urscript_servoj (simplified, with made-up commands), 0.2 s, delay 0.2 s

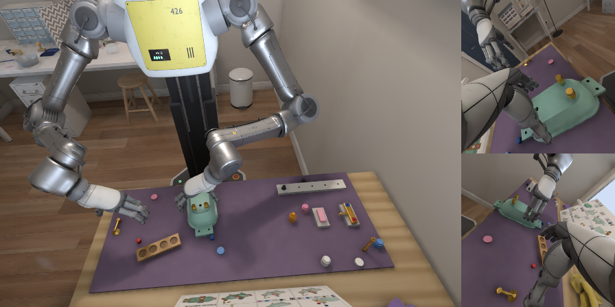R joints 23 43 -31 112 71 -73 -36, 538 -189 121, 0 0 -100, 17 99 0, 104, tips 7 -23 126, 25 126 127, 7 126 127, -11 127 123. L joints 27 35 -54 114 55 -63 -20, 481 45 74, 0 0 -100, -11 99 0, 104, tips 9 10 133, 25 -112 135, 6 -113 135, -11 -113 132. Torso joints 841. Base. Camera 947 163 780, -69 1 -72, 6 100 -5
right: servoj([0.3955, 0.7453, -0.5479, 1.9534, 1.2350, -1.2655, -0.6223])
right: rq_move(0)
right: set_thumb([0.007, -0.023, 0.126])
right: set_index([0.025, 0.126, 0.127])
right: set_middle([0.007, 0.126, 0.127])
right: set_ring([-0.011, 0.127, 0.123])
left: servoj([0.4791, 0.6111, -0.9346, 1.9923, 0.9588, -1.0936, -0.3488])
left: rq_move(0)
left: set_thumb([0.009, 0.010, 0.133])
left: set_index([0.025, -0.112, 0.135])
left: set_middle([0.006, -0.113, 0.135])
left: set_ring([-0.011, -0.113, 0.132])
set_torso([0.841])
set_base([0.000, 0.000, 0.0000])

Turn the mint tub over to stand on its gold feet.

right: set_thumb([0.007, -0.024, 0.125])
right: set_index([0.025, 0.126, 0.126])
left: servoj([0.4581, 0.5926, -0.9560, 1.9247, 0.9465, -1.0428, -0.3980])
left: set_thumb([0.009, 0.010, 0.134])
left: set_index([0.025, -0.112, 0.134])
left: set_ring([-0.011, -0.113, 0.131])
set_base([0.000, 0.000, -0.0005])
